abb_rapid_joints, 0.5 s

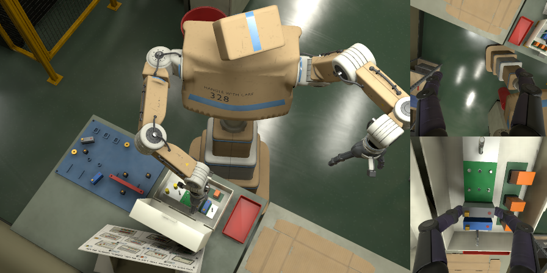R joints 89 5 -116 77 -64 5 7, 408 -121 85, 0 1 -100, -92 40 1, 49, tips 0 -34 145, 0 32 146. L joints 155 3 142 70 85 77 -42, 378 375 517, 0 0 -100, 0 -100 0, 126, tips 0 75 146, 0 -74 147. Torso joints 650. Base. Camera 882 -37 1718, -43 -5 -90, -8 100 -1
T_ROB_R: MoveAbsJ [88.9,5.5,-115.7,76.9,-64.0,4.6,6.5], vmax, fine, tool0;
T_ROB_R: g_MoveTo 49.3;
T_ROB_R: Set_thumb [0.0,-33.5,145.5];
T_ROB_R: Set_index [0.0,32.3,146.3];
T_ROB_L: MoveAbsJ [155.0,2.7,141.5,69.5,84.8,76.5,-41.9], vmax, fine, tool0;
T_ROB_L: g_MoveTo 126.1;
T_ROB_L: Set_thumb [0.0,74.5,146.0];
T_ROB_L: Set_index [0.0,-74.1,146.5];
Set_torso [649.9];
Set_base [0.0,0.0,0.0];

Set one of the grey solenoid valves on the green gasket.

T_ROB_R: MoveAbsJ [88.6,5.3,-115.9,76.7,-63.8,4.3,6.5], vmax, fine, tool0;
T_ROB_R: g_MoveTo 53.4;
T_ROB_R: Set_thumb [0.0,-37.1,145.5];
T_ROB_R: Set_index [0.0,35.5,146.3];
